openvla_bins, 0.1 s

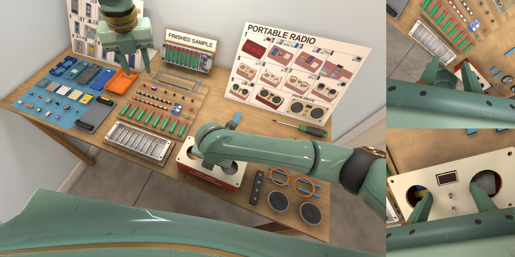R 61 101 602, 6 34 94, 91 36 -19, 72. L -150 -162 497, 0 52 85, 99 -14 9, 43. Base. Camera 638, 0 -53 -85

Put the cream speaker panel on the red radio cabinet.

128 128 128 128 127 127 143 128 128 128 128 128 128 99 128 128 128
